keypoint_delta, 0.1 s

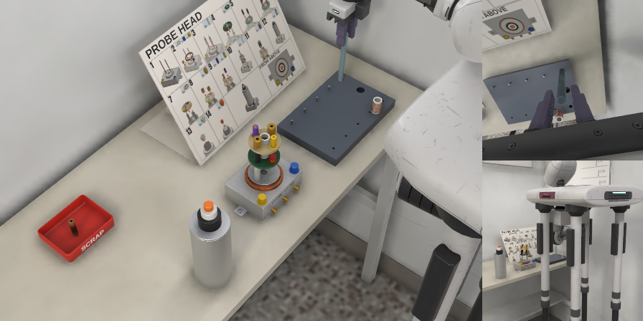R 231 1098 1335, 0 100 0, 64 0 77, 28. Base. Camera 1258, -1 76 65, 100 1 0

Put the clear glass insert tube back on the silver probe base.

R500502500500500500500500500
